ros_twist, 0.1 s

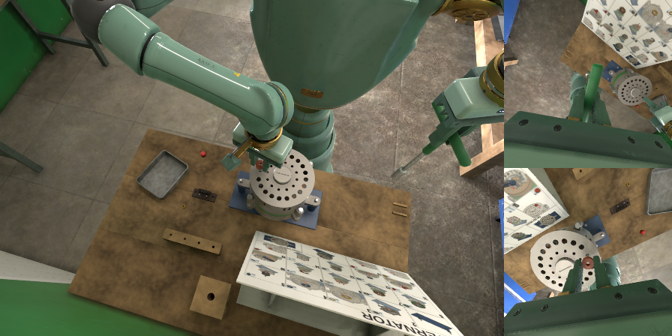R 403 -75 986, 0 0 -100, -25 -97 0, 21. L 360 219 1171, 0 -1 -100, 39 -92 0, 14. Base. Camera 675 -20 1574, -40 -11 -91, -28 96 0

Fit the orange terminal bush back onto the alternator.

right_twist: {linear: {x: 0.000, y: -0.004, z: -0.023}, angular: {x: 0.00, y: 0.00, z: 0.00}}
right_gripper: {position: 0.011}
left_twist: {linear: {x: 0.000, y: 0.000, z: 0.000}, angular: {x: 0.00, y: 0.00, z: 0.00}}
left_gripper: {position: 0.000}
cmd_vel: {linear: {x: 0.000, y: 0.000}, angular: {z: 0.00}}
